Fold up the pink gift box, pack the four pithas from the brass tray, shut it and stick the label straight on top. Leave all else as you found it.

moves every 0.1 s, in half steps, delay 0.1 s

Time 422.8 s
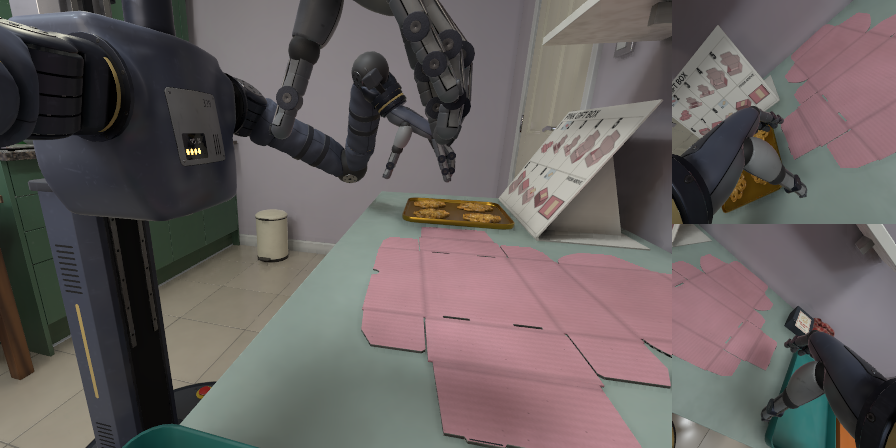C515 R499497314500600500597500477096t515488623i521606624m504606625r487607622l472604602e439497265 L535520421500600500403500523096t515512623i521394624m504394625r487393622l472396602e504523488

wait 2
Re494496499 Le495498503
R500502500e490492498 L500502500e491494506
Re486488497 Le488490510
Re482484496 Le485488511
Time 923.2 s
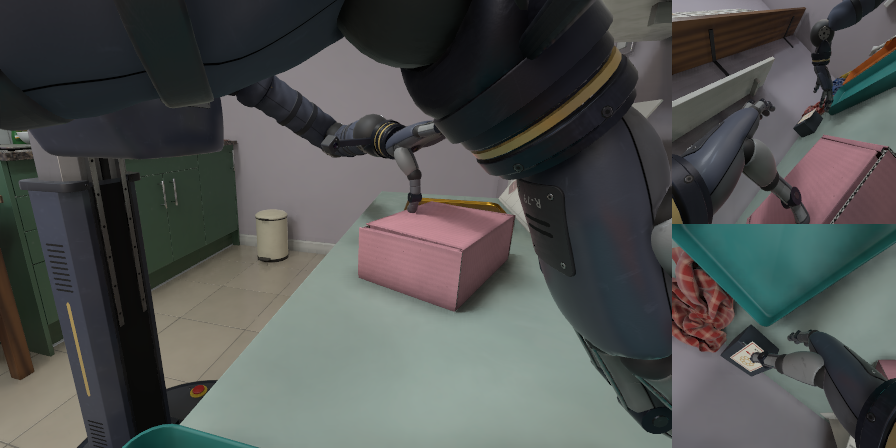C515 R546516282599514494486599501074t556528622i522614620m504621622r486625614l471599605e428496270 L531517368537570439478570568096t515537605i521370606m504370608r488369604l470376585e494506492

Rt476472497i500495502m500489502r501486505l501504498
Rt488489497l501502499
hold
hold
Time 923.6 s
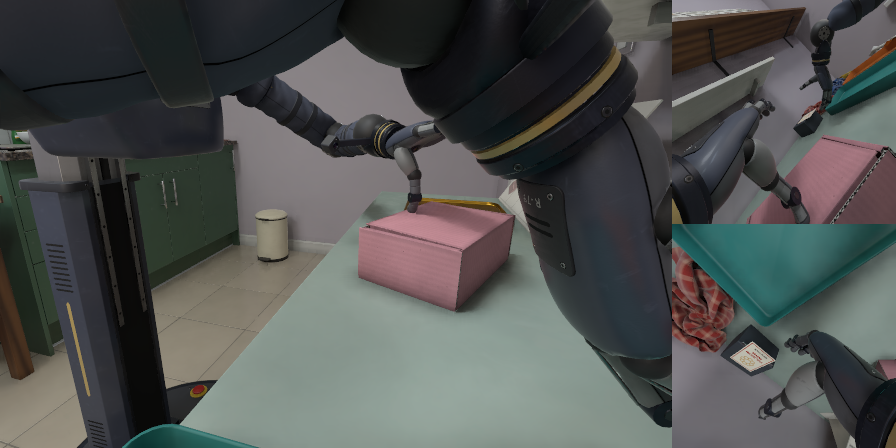C515 R546516282599514494486599501096t518488623i521606624m504606625r487607621l471604602e428496270 L531517368537570439478570568096t515537605i521370606m504370608r488369604l470376585e494506492

R504508501500502498500t499511501i500488501m500492500r500491500l501495503
R508516500499504496500i500484501m500487500r500487500l500491505
R515522499499506496500t500512500i500486500m500487500r500487500l500492504
R519526498499506494500t499512500i500488500m500487500r500487500l500491504
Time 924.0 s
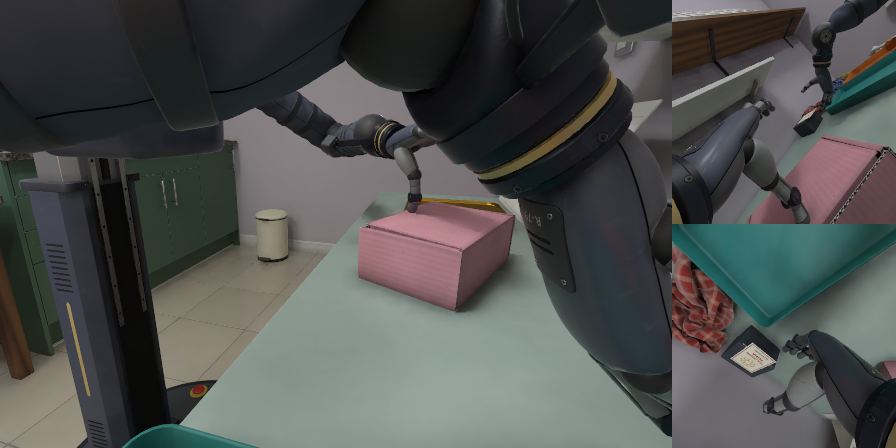C515 R547518281599512492488599501081t516498624i521592625m504597625r487597621l472598606e428497271 L531517368537570439478570568096t515537605i521370606m504370608r488369604l470376585e494506492

R519530498500506492500t499513500i500487500m500488500r500487500l501489503
R517530497500508492500t500513500i500487500m500488500r500487500l500488502
R519530498499506494500t500511500i500488500m500488500r500488500l500489500
R521528498499504494500t500510500i500490500m500488500r500488500
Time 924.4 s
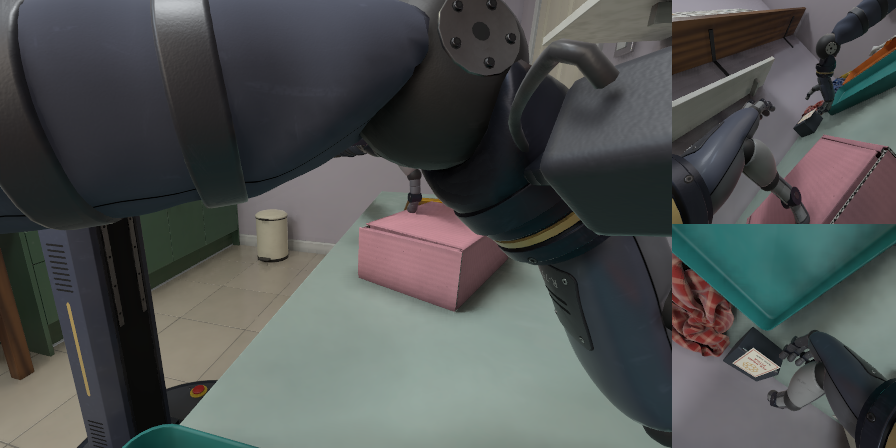C515 R551524281599506487494600501052t515513624i521577625m504582625r488581621l473583611e430501273 L531517368537570439478570568096t515537605i521370606m504370608r488369604l470376585e494506492

R519530498499502494500t500510500i500495500m500489500r500494500l500493499 Lt503505495
R519530498499502494500t500508500i500497500m500496500r500495500l500495500
R521526498499500496500t500503500m500497500r500497500l500495500
R523520497499500496500t500499500m499500500l500496500
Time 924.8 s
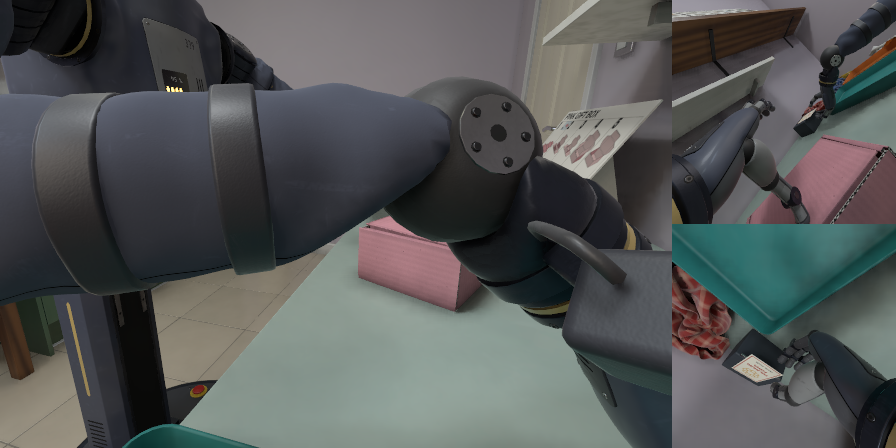C515 R556530280599502485498600501032t515523624i521570625m504571625r488572621l473575609e432505276 L531517368537570439478570568096t515537605i521370606m504370608r488369604l470376585e494506492

R526514495t501505499i500496499m500497500e519514516
R527508495t500502500i500499500m500499500 Lt502505495
R527504495t501507499i500497500m500499500
R526502495t500499500i500502500
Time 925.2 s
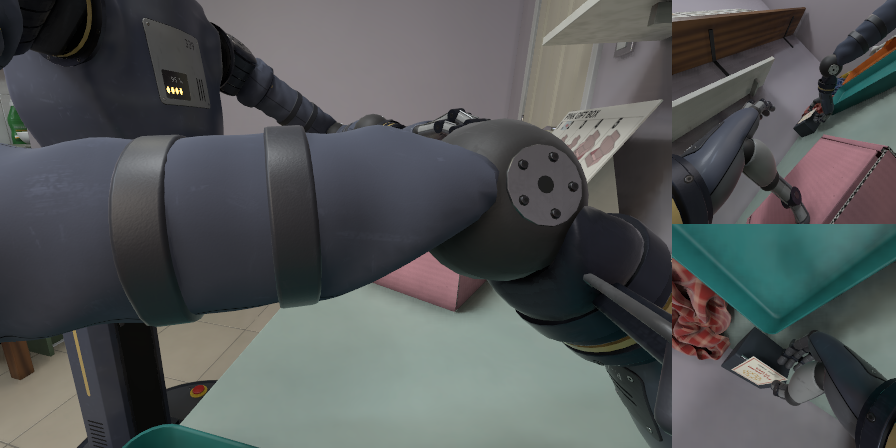C515 R561532279599500485500600500027t515526624i521567625m504569625r488570621l472572609e436508279 L531517368537570439478570568096t515537605i521370606m504370608r488369604l470376585e494506492

R519502496i500501500
R513500497
R506502499
hold
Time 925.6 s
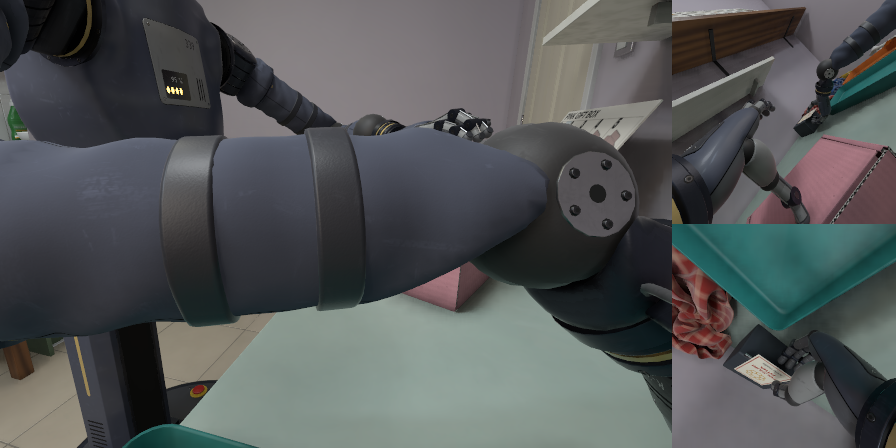C515 R565533278599500485500600500028t515525624i521568625m504569625r488570621l472571609e440507281 L531517368537570439478570568096t515537605i521370606m504370608r488369604l470376585e494506492

hold
R504502499t500502500i500497500m500496500r500496500l500496500
R509504498t500503500i500496500l500495500
Ri500496500m500496500r500496500l500495500 Lt502506495
R504502501t500503500i500496500m500496500r500496500l500496500
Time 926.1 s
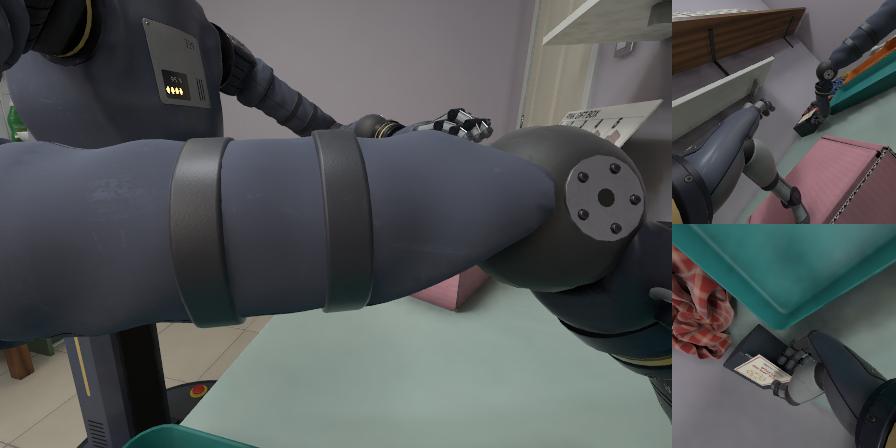C515 R565533277599500485500600500024t515527624i521566625m504566625r488567621l472568609e441507282 L531517368537570439478570568096t515537605i521370606m504370608r488369604l470376585e494506492

Ri500497500r500496500
Rt500503500
hold
Rt500503500i500498500m500499500r500495500l500495500
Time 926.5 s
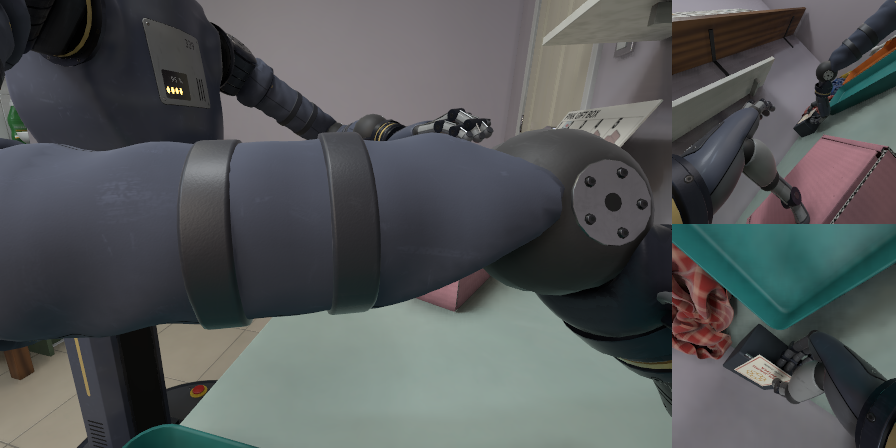C515 R566533277599500485500600500017t515530624i521562625m504562625r488562621l472564609e441507282 L531517368537570439478570568096t515537605i521370606m504370608r488369604l470376585e494506492

Rt500499500i500500501r500497500l500496500
Rt500503500i500496500m500496500r500495500l500495500
Ri500495500m500496500r500495500l500495500
Ri500493499m500495500l500495500
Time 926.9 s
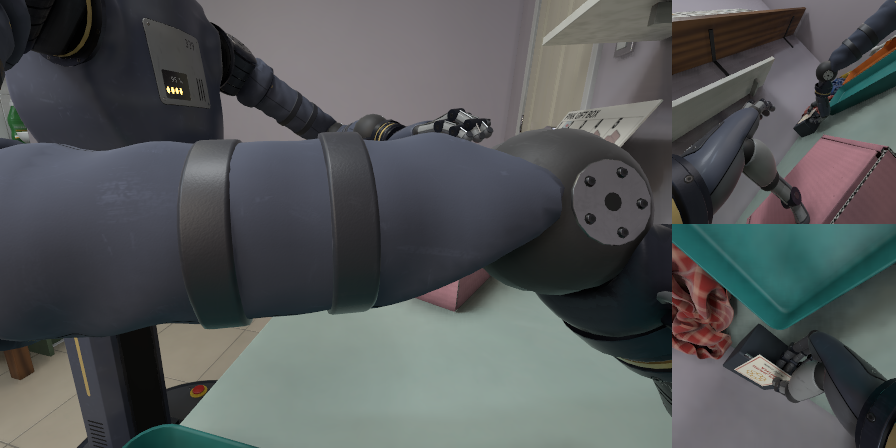C515 R566533277599500485500600500013t516532624i521560626m504560625r488558621l472559609e441507282 L531517368537570439478570568096t515537605i521370606m504370608r488369604l470376585e494506492

Rt499503500i500494500m500495500r500495500l501495500
Rt499503500i500495500m500495500r500496500l501496500
Rt500503500i500495500m500495500
Rt500504501m500496500l500499500
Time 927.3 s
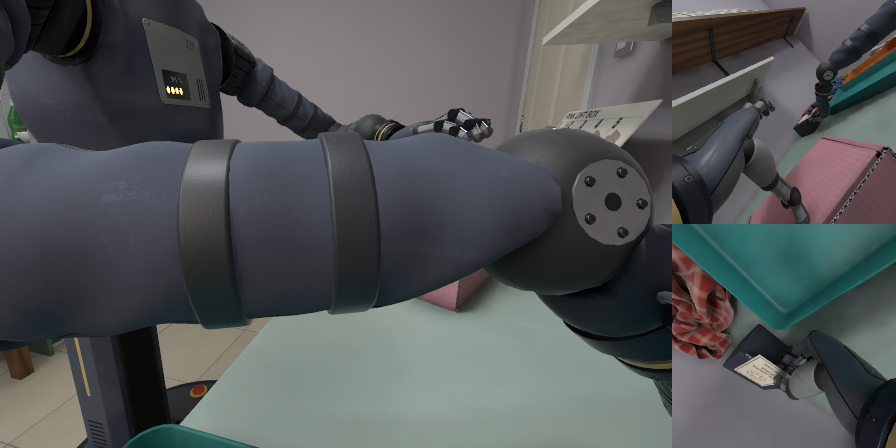C515 R566533277599500485500600500002t515536624i521553626m504554625r487552622l473553609e441507282 L531517368537570439478570568096t515537605i521370606m504370608r488369604l470376585e494506492

hold
Rt500503499i500498499m500500499r500496500l500496500 Lt502505495
Rt501508497i499495498m500499499
Rt502513494i499493496m500498498
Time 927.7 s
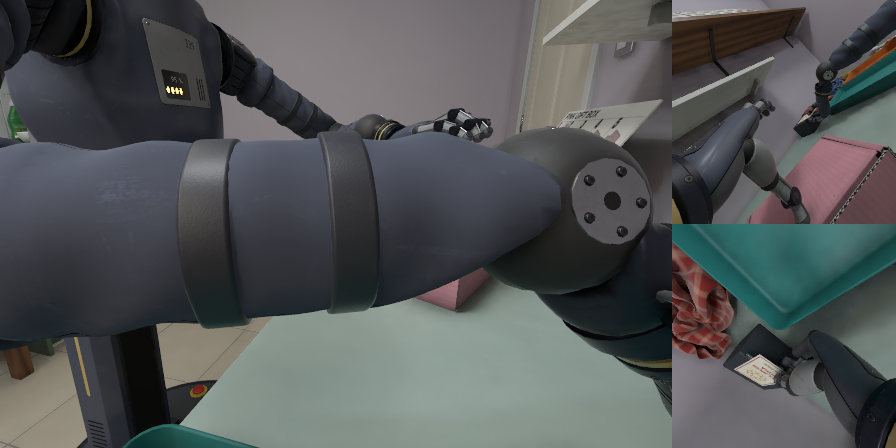C515 R566533277599500485500600500000t515537625i521550625m504551625r487549622l472551610e441507282 L531517368537570439478570568096t515537605i521370606m504370608r488369604l470376585e494506492

Ri499493497
Rt501513495i500492497m500497499
hold
R498500502
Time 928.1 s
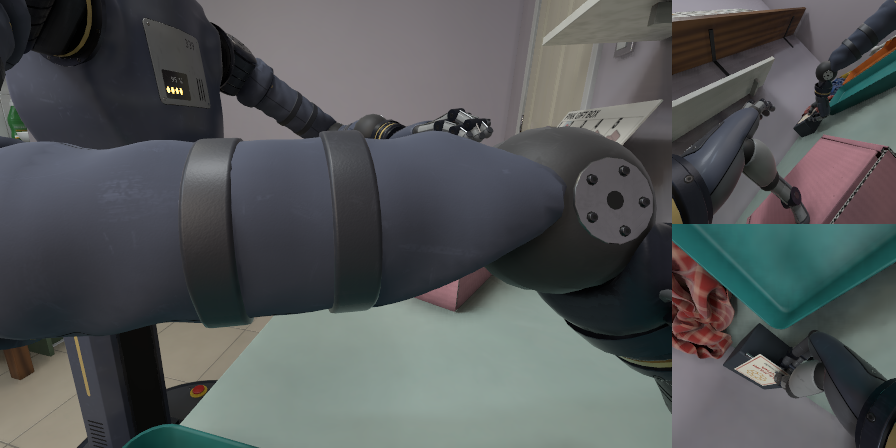C515 R566533277599500485500600500000t515539624i521549625m504550624r487548622l473549609e441507282 L531517368537570439478570568096t515537605i521370606m504370608r488369604l470376585e494506492

R493498503
R487494503
R478490506
R476486507
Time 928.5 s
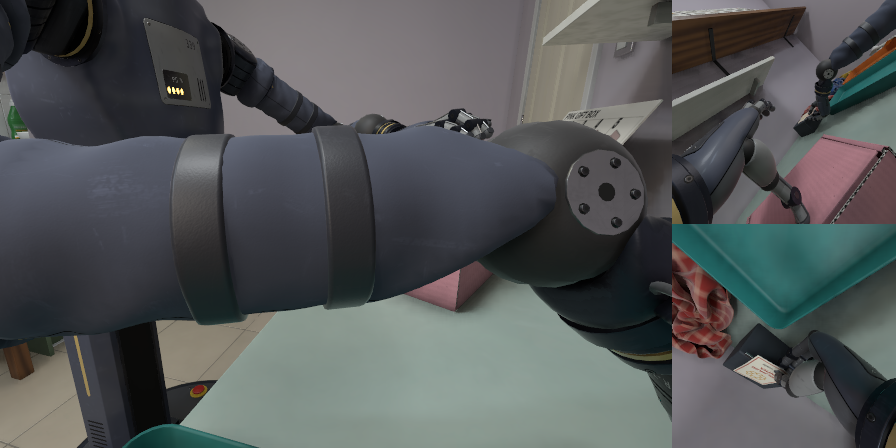C515 R564533278599500485500600500000t516540623i522549625m504550624r487547622l473549609e440507281 L531517368537571439478570568096t515537605i521370606m504370608r488369604l470376585e494506492

R484484507t500507498i498495498
R488484508t500506498
R488484508
R489484506
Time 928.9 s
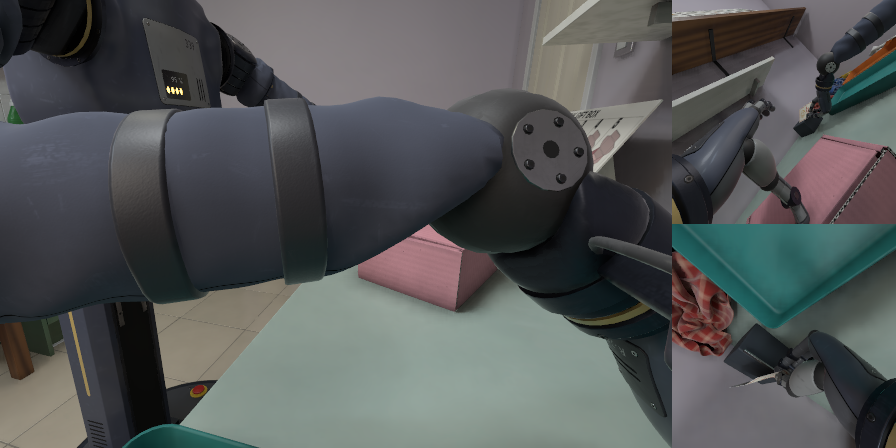C515 R560529279599500485500600500000t514540623i521549625m504549624r487547622l473549609e436507279 L531517368537571439478570568096t515537605i521370606m504370608r488369604l470376585e494506492

R491486506i500494498
R493490505
R495494503
hold
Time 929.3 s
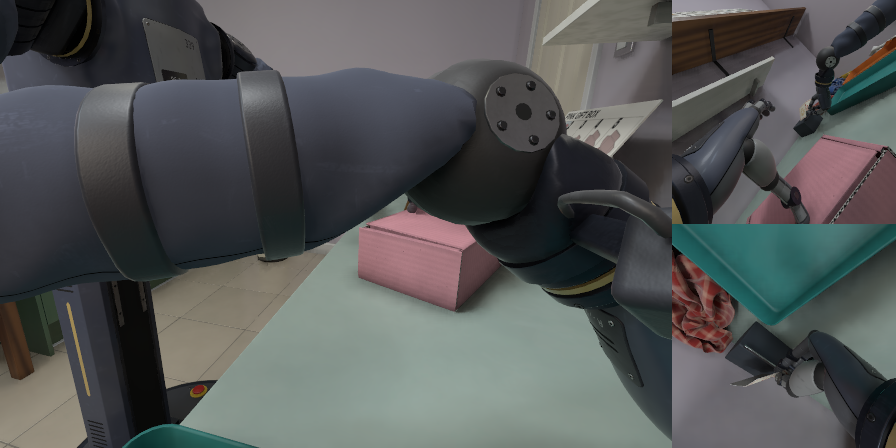C515 R558526280599500485500600500000t514540623i521549625m504549624r487547622l473549609e434506277 L531517368537570439478570568096t515537605i521370606m504370608r488369604l470376585e494506492

hold
R502500500
hold
hold
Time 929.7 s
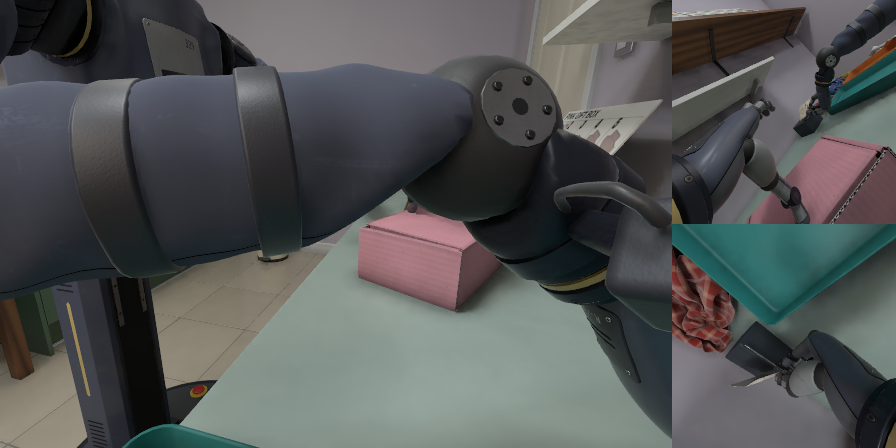C515 R558526280599500485500600500000t514540623i521549625m504549624r487547622l473549609e434505277 L531517368537571439478570568096t515537605i521370606m504370608r488369604l470376585e494506492

R502500502t502505499m501497499
hold
Lt503506495
hold
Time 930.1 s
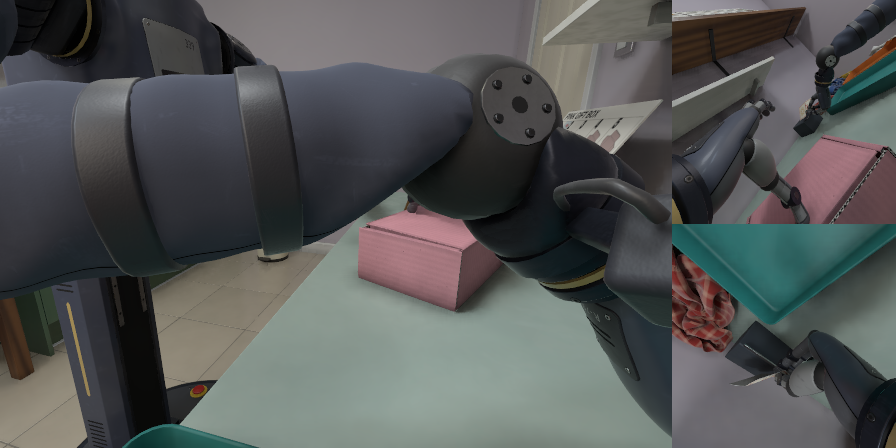C515 R558526281599500485500600500000t515540624i521549625m504549624r487547622l473549609e434505277 L531517368537571439478570568096t515537605i521370606m504370608r488369604l470376585e494506492

hold
Rt501506498m500503500r500503500l500503500
hold
Rm501503500
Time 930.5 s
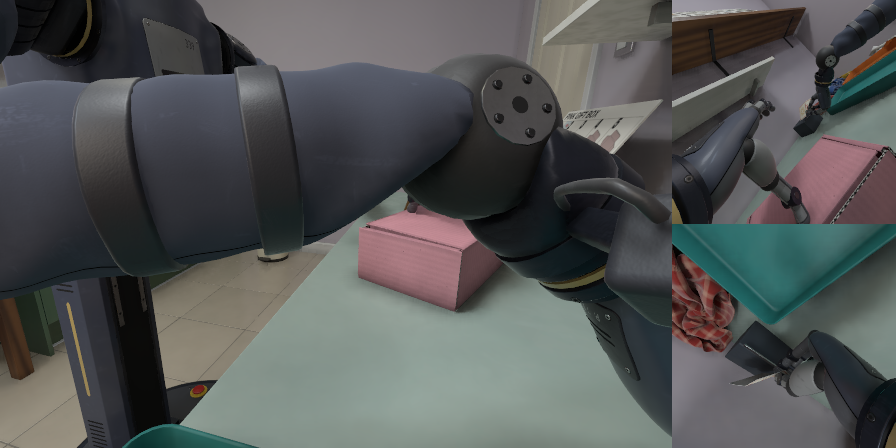C515 R558526281599500485500600500000t515540624i521549625m504550624r488548621l473550609e434505277 L531517368537570439478570568096t515537605i521370606m504370608r488369604l470376585e494506492

Rm501503500r500503500l500503500
Rt502505498m501503500r500503500
Rm500503500l500503500 Lt502505495
Rm499503500r501503500l500503500
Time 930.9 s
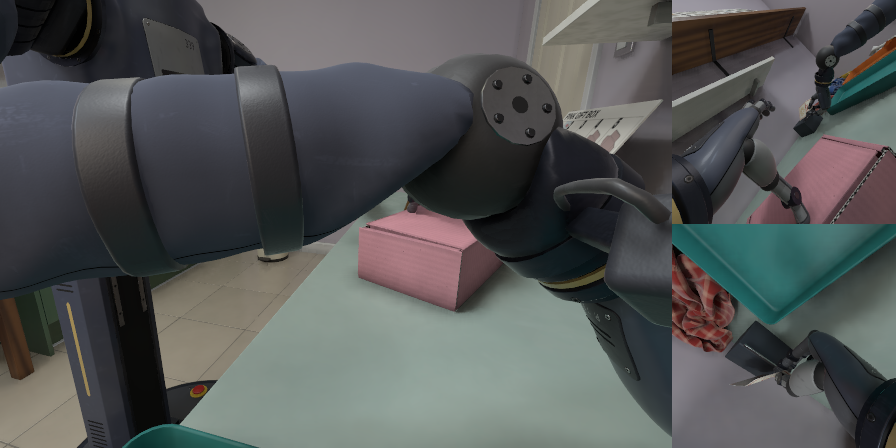C515 R558526281599500485500600500000t514540623i521549625m505554624r488552621l473554609e434505277 L531517368537570439478570568096t515537605i521370606m504370608r488369604l470376585e494506492

hold
hold
Rm500503500r500503500l500503500
Rl499506501
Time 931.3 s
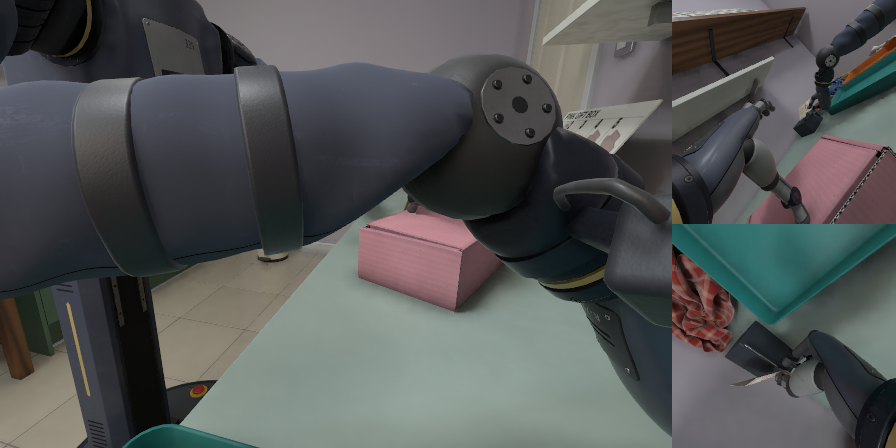C515 R558526281599500485500600500000t514540623i521549625m504557624r488555621l473556609e434505277 L531517368537570439478570568096t515537605i521370606m504370608r488369604l470376585e494506492

Rm500503500r500503500
Rm500503499r500503500l499506501
Rm500503499r500503500l500506501
Rm500503500r500503500
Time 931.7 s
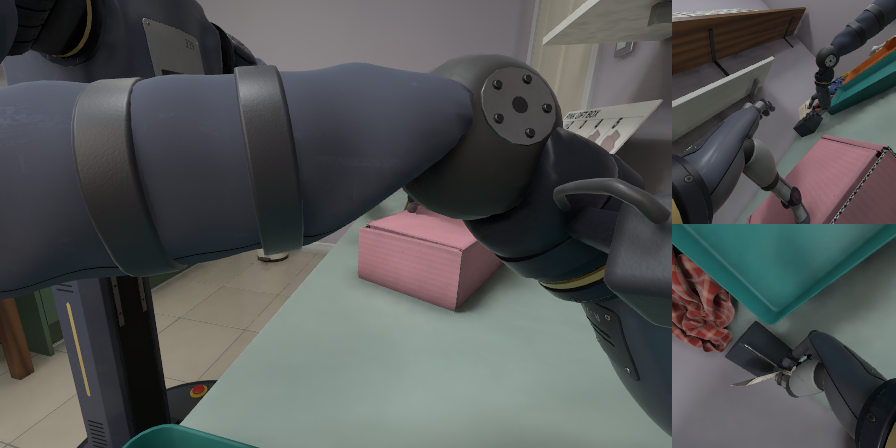C515 R558526281599500485500600500000t514540623i521549625m504560624r488559621l471563610e434505277 L531517368537570439478570568096t515537605i521370606m504370608r488369604l470376585e494506492

Rm500505501r500503500l500505500
Lt502505495
hold
hold
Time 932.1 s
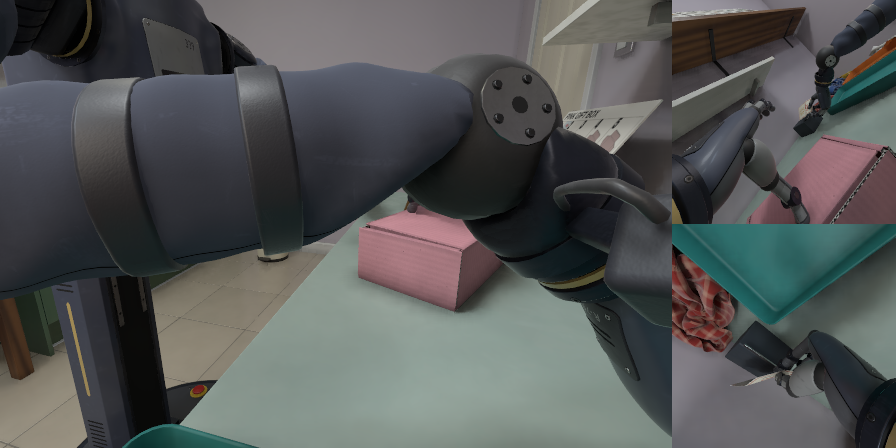C515 R558526281599500485500600500002t514540623i521549625m504565624r488562621l471569611e434505277 L531517368537571439478570568096t515537605i521370606m504370608r488369604l470376585e494506492

L500500502
L502488502
R502500500 L504478503500502500500t501505495
L505472505504504501500t500503497
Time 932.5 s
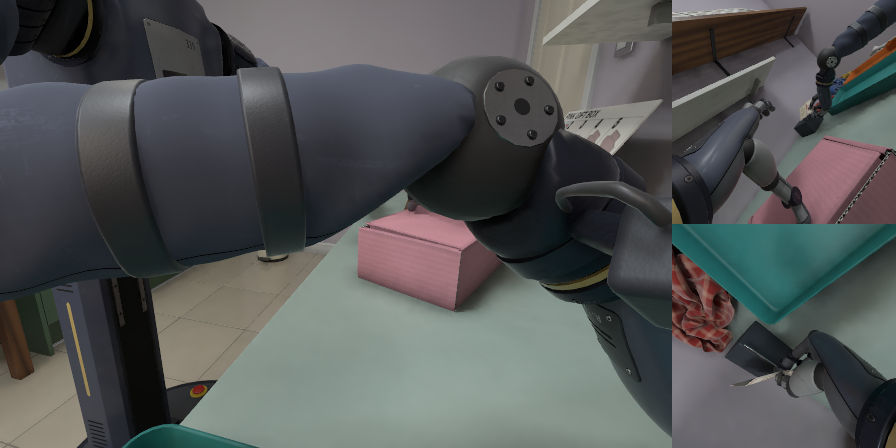C515 R558526281599500485500600500002t514540623i521549625m504566625r488562621l471569611e434505277 L532516368536571439478570568096t516537605i521370606m504370608r488369604l470376585e494506492

L511484508511508504500t499500500
L518500512517512508500t499499501
L524506513519514508500
L525506515519514508500
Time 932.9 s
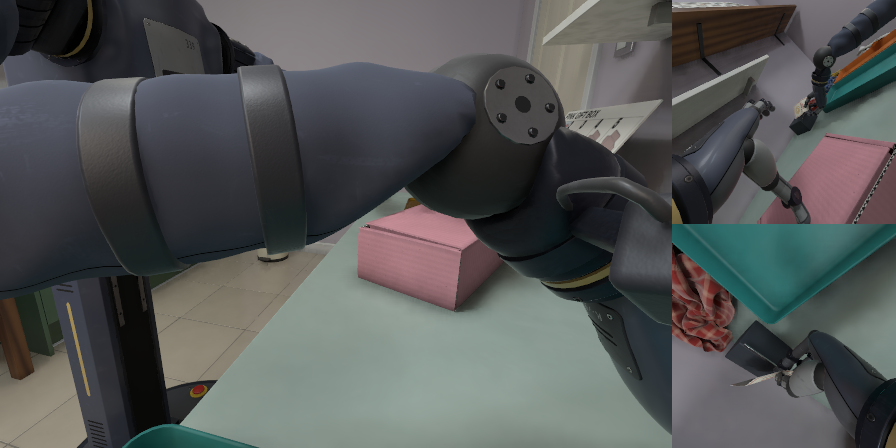C515 R558526281599500485500600500002t514540623i521549625m504566625r488562621l471569611e434505277 L534514370530577444481562576096t515537605i521370606m504369608r488369604l470376585e500492494

L523504515521514508500
L523504515521514508500
L524504513519512508500
L523506515519510506500
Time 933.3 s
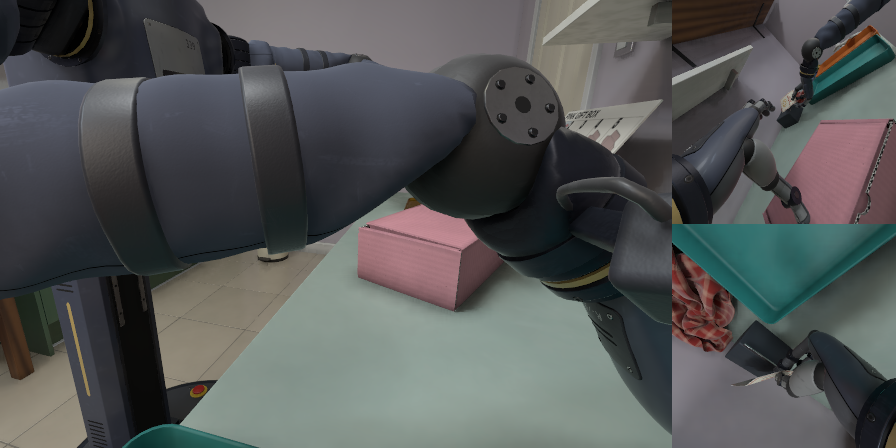C515 R558526281599500485500600500002t514540623i521549625m504566625r488562621l471569611e434505277 L539515373520586453486550586096t515537606i521370606m504369608r488369604l470376585e507463490

L525506517519510506500e500362410
L527506518521512506500e494396411
L525508517521514506500e494438429
L523508517521514508500e499476455
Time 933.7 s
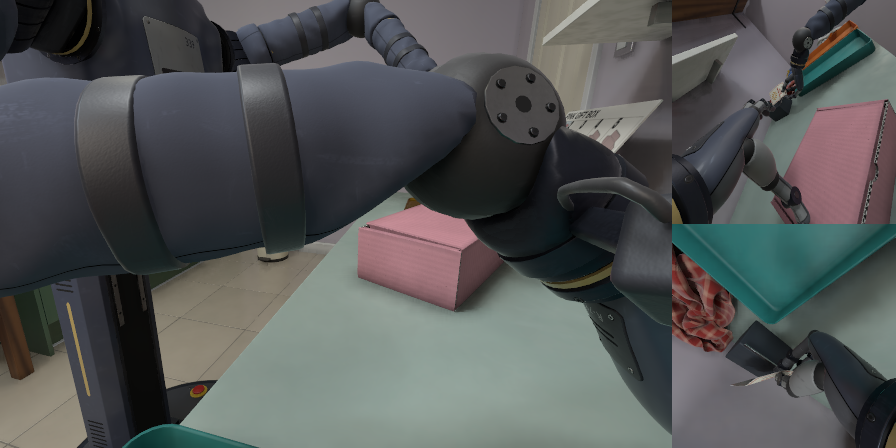C515 R558526281599500485500600500002t514540623i521549625m504566625r488562621l471569611e434505277 L544517377512593464492537593096t515537606i521370606m504369608r488369604l470376585e508434473

L523508515523512509500e504496470
L523510517523512509500e506504471
L521510515521514508500e508506469
L521510515521514508500e508510469
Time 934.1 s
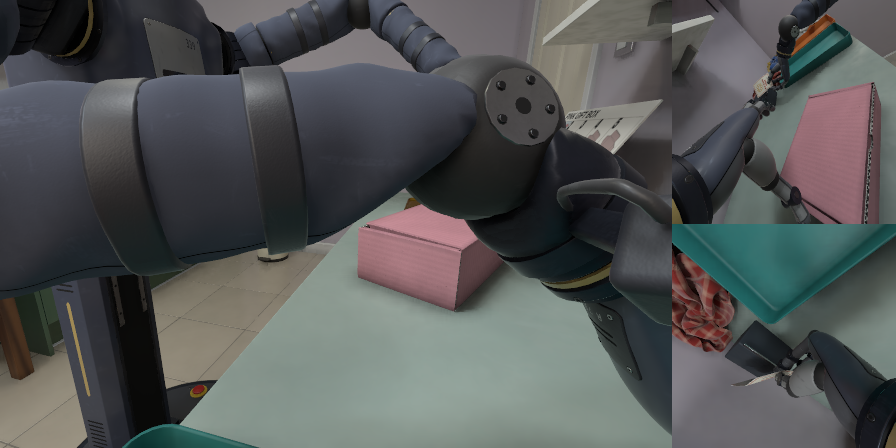C515 R558526281599500485500600500002t514540623i521549625m504566625r488562621l471569611e434505277 L549519381504598479500521598096t515537606i521370606m504369608r488369604l470376585e508432465

L524510513521512506500e509514467
L523510515521512506500
L524506513519512508500e509518467
L520506512517510508500e511526476
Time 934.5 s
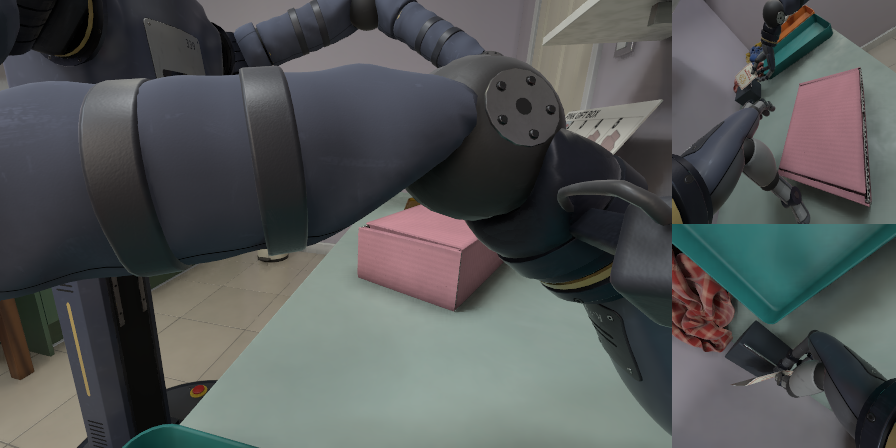C515 R558526281599500485500600500002t514540623i521549625m504566625r488562621l471569611e434505277 L554521385497600494510506599096t515537606i521370606m504369608r488369604l470376585e510434457

L516506510513508505500
L511504508510506502500e505518487
L505502505506504501500
L502500502
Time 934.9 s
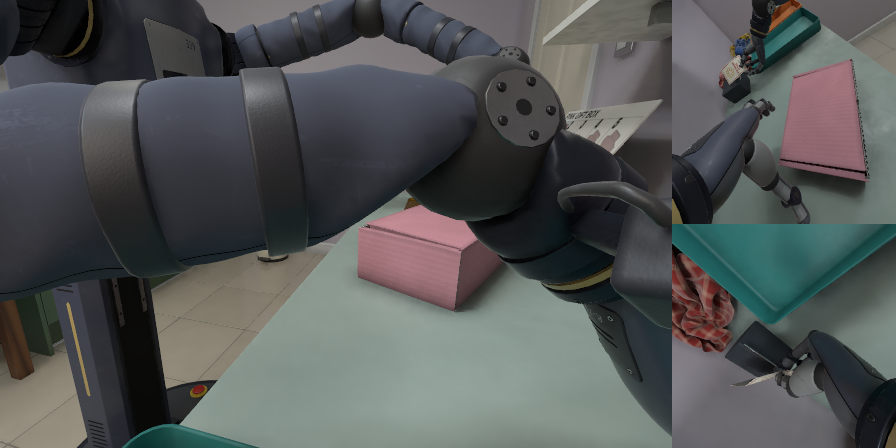C515 R558526281599500485500600500002t514540623i521549625m504566625r488562621l471569611e434505277 L557522387494600504515497599096t515537606i521370606m504369608r488369604l470376585e512439452

hold
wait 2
Lt506496504i501499500
Lt536473511i502496498m500498501r499499500
Lt561440504i504492495m500487499r498494499l498499499
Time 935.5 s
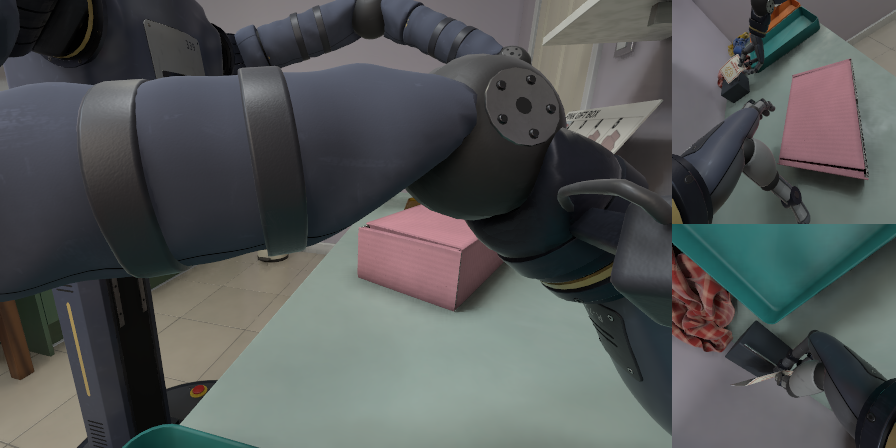C515 R558526281599500485500600500002t514540623i521549625m504566625r488562621l471569611e434506277 L557522387494600504516497599096t516536606i521370606m504369608r488369604l470376585e512440452

Lt560410484i505490492m500481496r497493498l494499499
Lt524397464i504493494m500483495r496489495l492499498
Lt487415462i502496497m500493498r497494497l493500499
Lt472451478i500498498
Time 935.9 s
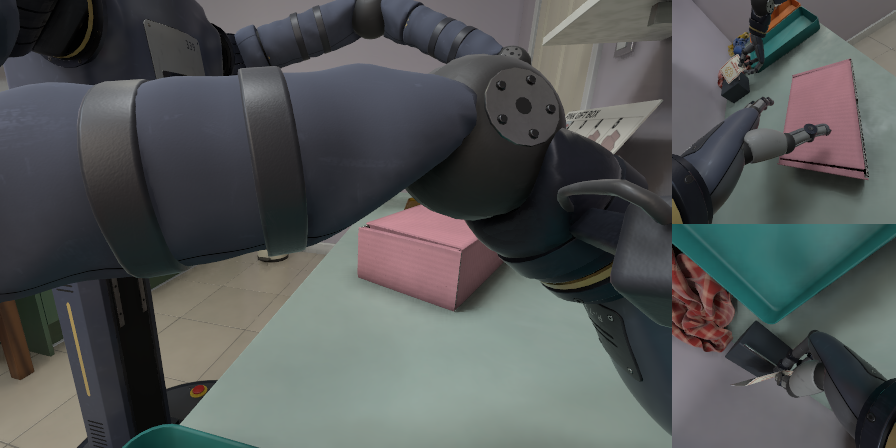C515 R558526281599500485500600500002t514540623i521549625m504566625r488562621l471569611e434506277 L557522387494600504515497599078t588447597i526359599m504350604r485360601l464375584e512440452

Lt475480494i500498498m500498498r499499498
Lt487493499m500498498l498499498
R495494503 Lt494497500l499499498
R490486510504502499500
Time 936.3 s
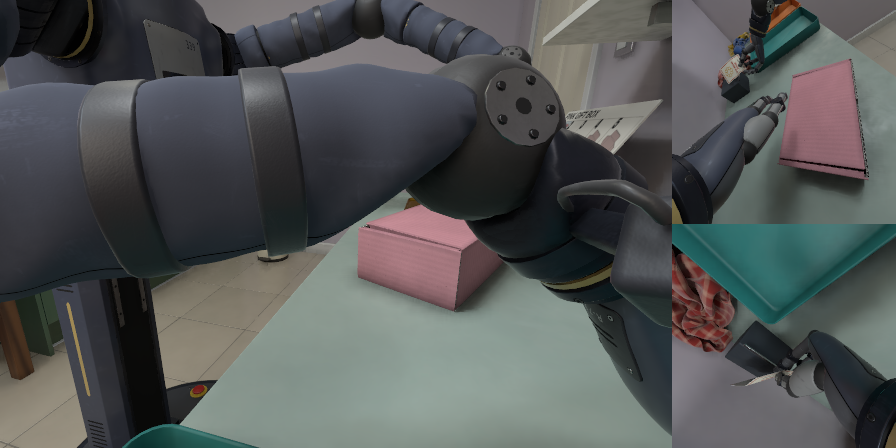C515 R558526281599500485500600500002t514540623i521549625m504566625r488562621l471569611e434506277 L557522387494600504515497599031t558398575i527357597m504347602r483356598l461378586e512440452

R481478521506504499500
R473472531508506500500 Lt499499499
R470472539510508500500 Lt501500499
R469478543513510499500
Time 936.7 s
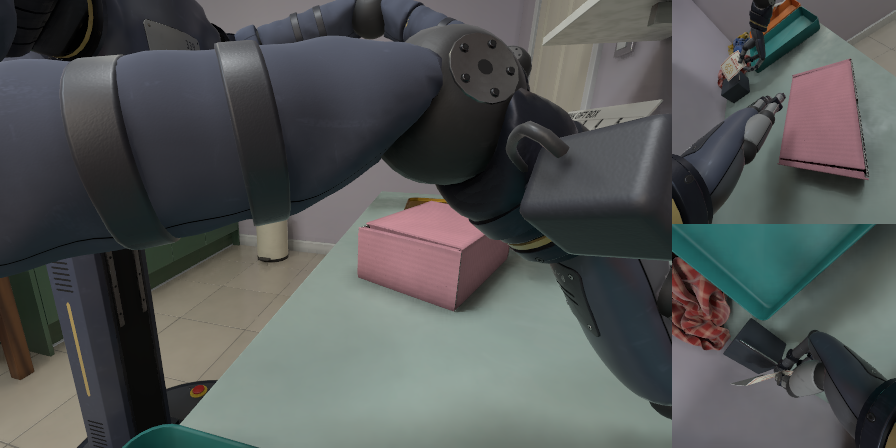C515 R554522285598501482500600504002t514540623i521549625m504566625r488562621l471569611e432505276 L557522387494600504515497599030t556396575i527357597m504347602r483356597l460378587e512440452

R468482545513510499500 Lt500501500
R468486548513510499500e492518511 Lt499500500
R468490548513510499500
R468494548513510499500
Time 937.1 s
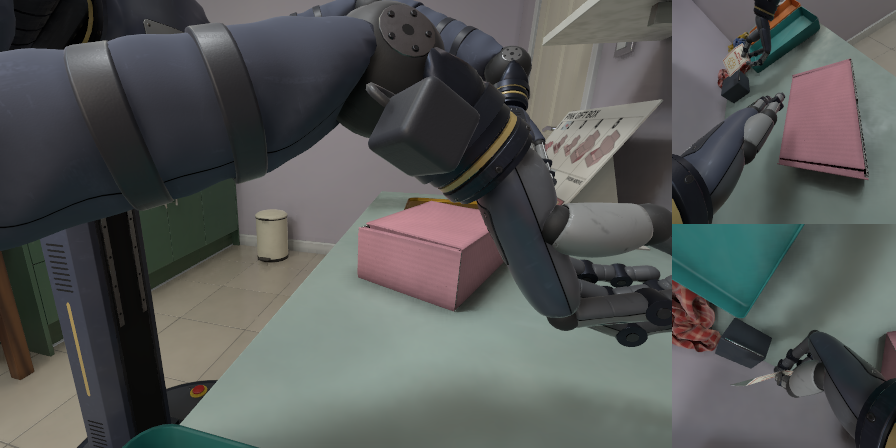C515 R547518294597502475502599514002t514540623i521549625m504566625r488562621l471569611e431507277 L557522387493600504516497599030t556397574i527357597m504347602r483356597l460378587e512440452

R466494548513508499500
R465494550513508499500
R465492550513510499500
R465494550513510499500
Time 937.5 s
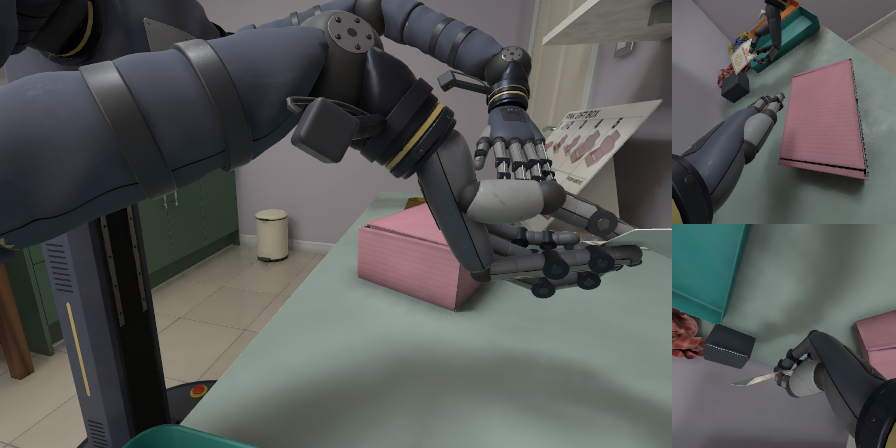C515 R540516305595503469504597523002t514540623i521549625m504566625r488562621l471569611e430511279 L557522387494600504515497599030t555396574i527357597m504347602r483356597l460378587e512439452

R466494546513510499500
R466494546513510499500
R466494546512508500500
R466492548512508500500e510526529
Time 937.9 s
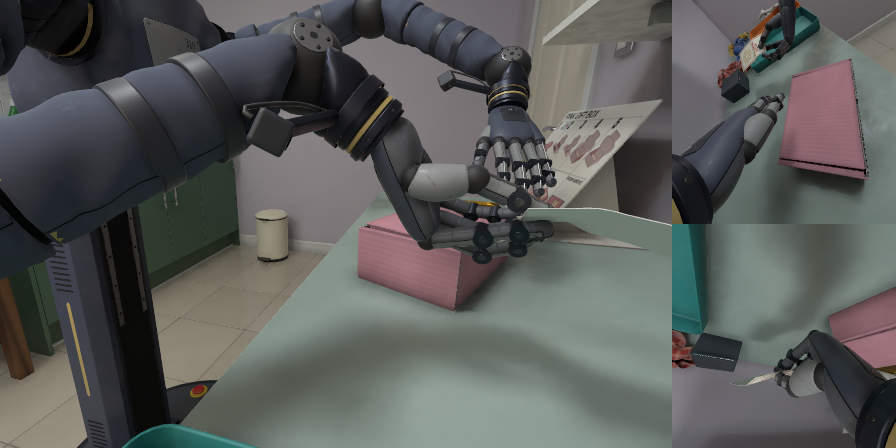C515 R532515315592506462507595532002t514540623i521549625m504566625r488562621l471569611e431516283 L557522387494600504516497599030t555396574i527357597m504347602r483356597l460378587e512439452

R469492551513510499500
R471492551515510499500
R475494550513510499500
R477498550513510499500
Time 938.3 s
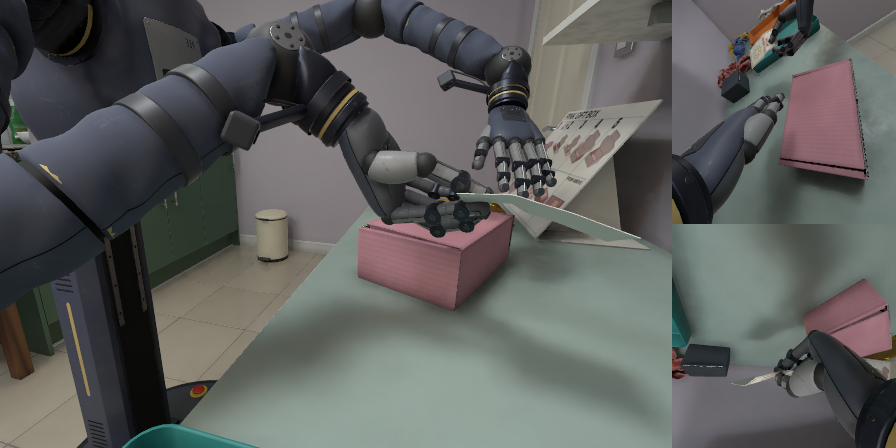C515 R525513326590509457510591541002t514540623i521549625m504566625r488562621l471569611e434521290 L557522387494600504516497599030t555396574i527357597m504347602r483356597l460378587e512439452

R481498553513510499500
R482500558512508500500
R484500560512508500500
R486500558513510499500
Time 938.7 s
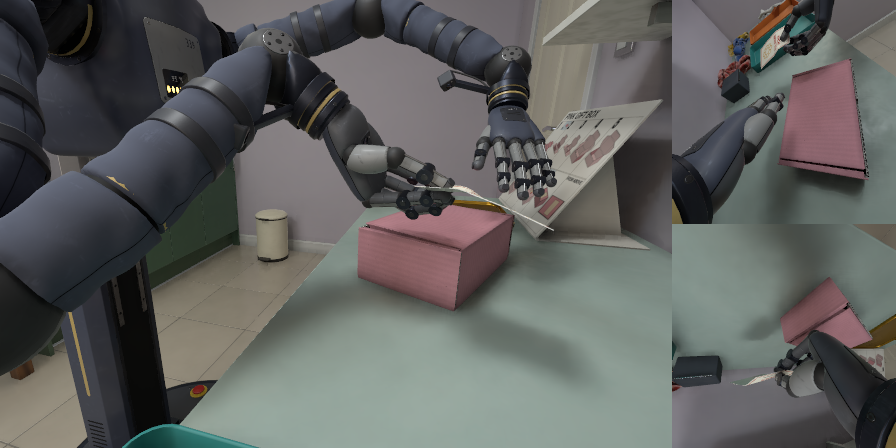C515 R521513337587513452514587548002t514540623i521549625m504566625r488562621l471569611e439526299 L557522387494600504516497599030t555396574i527357597m504347602r483356597l460378587e512439452

R488500557513510499500
R486500556513508499500
R488500557513508499500
R492502560512508500500e520518563
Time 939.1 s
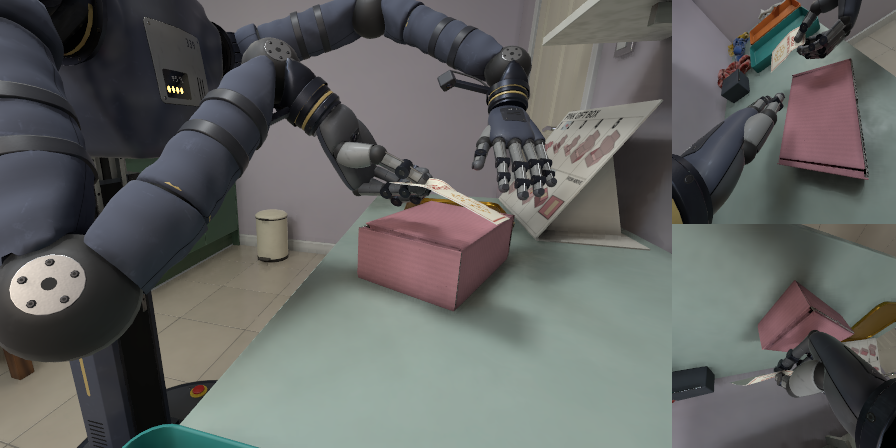C515 R518514350583517447518581555002t514540623i521549625m504566625r488562621l471569611e445530310 L557522387494600504516497599030t555396574i527357597m504347602r483356597l460378587e512439452

R498504559510508500500
R505504556508506500500
R514504552506506499500 Ll500499498
R521506549506504499500 Ll499498497
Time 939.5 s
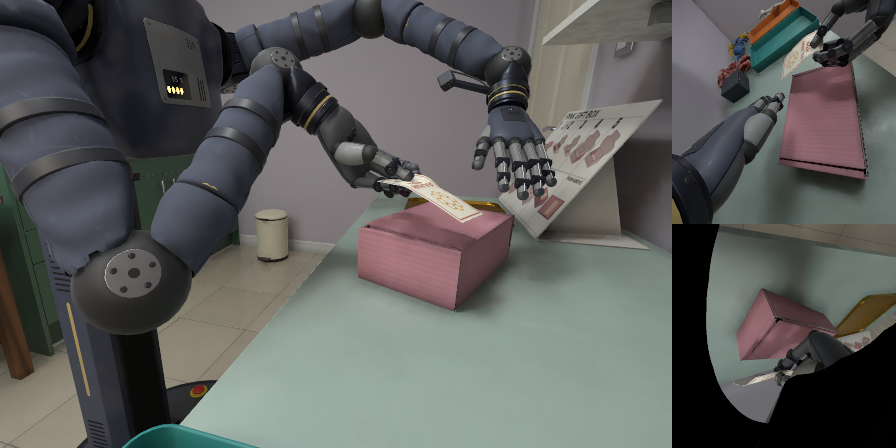C515 R517514362580521444522577560002t514540623i521549625m504566625r488562621l471569611e449533323 L557522387494600504515497599030t555396574i527357597m504347602r483356597l460378587e512439452

R525506548504502499500 Ll500498498
R529508549504502499500 Ll499497497
R527508546504502499500
R524506542504502499500 Ll500498497
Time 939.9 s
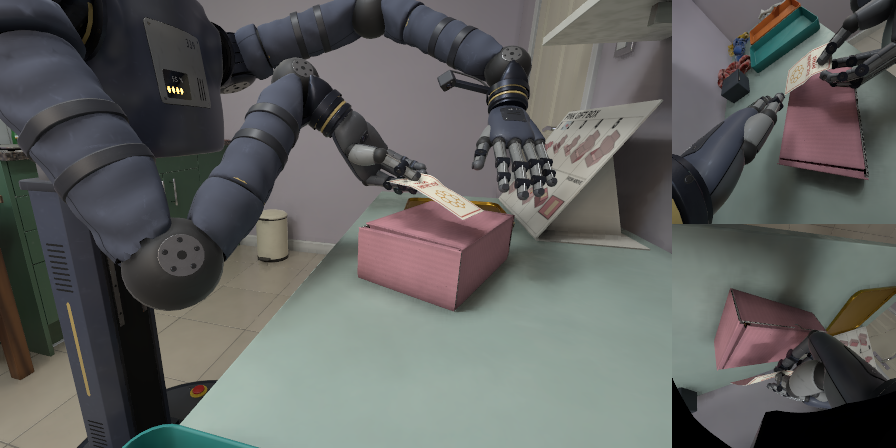C515 R523516373579522442524574562002t514540623i521549625m504566625r488562621l471569611e454532333 L557522387494600504516497599030t555396574i527357597m504347602r483356597l460377586e512439452

R520502533
R514502521502500500500
R507502514502500500500e511492504 Ll499499498
hold
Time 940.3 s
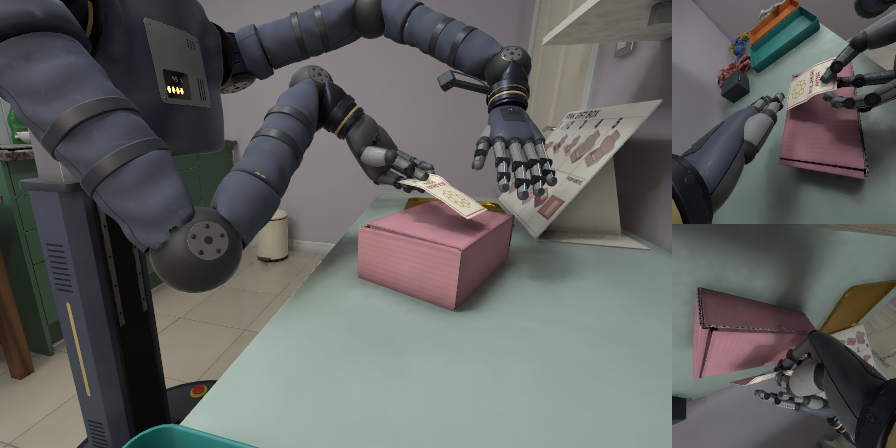C515 R527517380578523442525573563002t514540623i521549625m504566625r488562621l471569611e457531339 L557522387494600504516497599030t555396574i527357597m504347602r483356597l461377586e512439452

Ll499499498
hold
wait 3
R498500498
hold
